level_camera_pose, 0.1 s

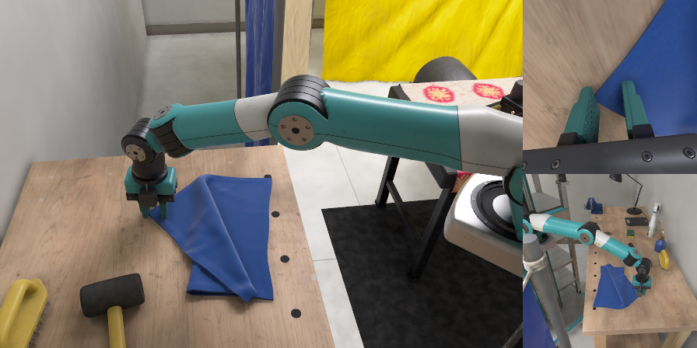R -215 707 650, -4 100 1, 100 4 0, 28. Camera 944, 1 68 73, 100 -2 0
R446677413496600501600504500028

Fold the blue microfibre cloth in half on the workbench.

R446677412495600501600505500028
